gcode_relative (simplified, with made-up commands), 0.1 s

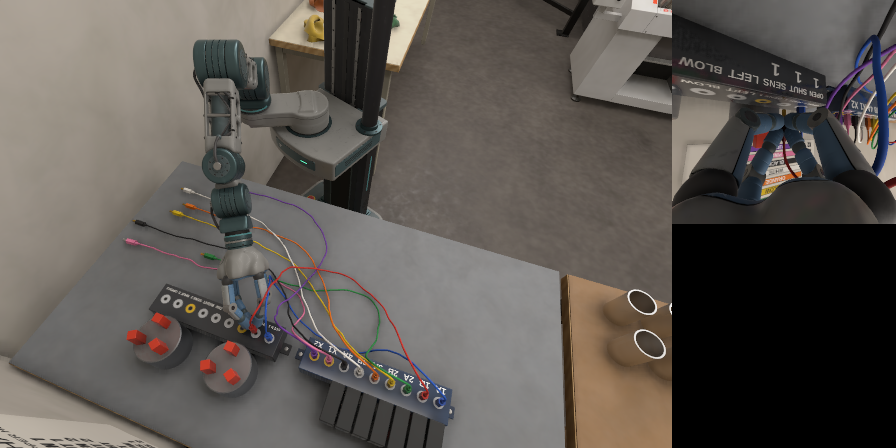R 616 380 89, 48 66 -57, -35 75 57, 7, tips 0 -12 157, 13 0 158, 0 14 158, -14 0 158. Base. Camera 672 662 806, -42 -36 -83, -67 74 2

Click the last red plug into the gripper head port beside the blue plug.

G91 G1 X0.0 Y0.2 Z-1.2 A0.0 B0.0 C0.0 S0.0
M100 (ring) 1.0 0.0 -1.0
